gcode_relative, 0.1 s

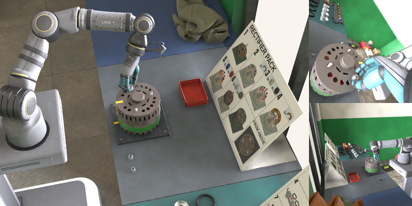R 432 47 138, 0 -1 -100, -74 -67 0, 21, tips 13 22 104, 20 56 105, 5 56 105. Base. Camera 315 -1001 1279, 12 64 -76, 98 -21 -2

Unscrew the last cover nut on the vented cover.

G91 G1 X-0.2 Y-0.1 Z-1.9 A0.0 B0.0 C0.0 S21.3
